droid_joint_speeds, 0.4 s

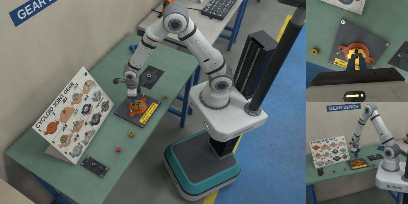R joints 29 32 121 0 27 -4, 449 -219 84, 0 0 -100, -43 -90 0, 11. Torso joints 580. Base. Camera 728 656 1199, -26 -57 -78, -91 42 0

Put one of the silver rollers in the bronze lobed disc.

[-0.01, 0.03, 0.00, 0.00, -0.03, 0.01, 1.00, 0.000, 0.000, 0.000, 0.000]
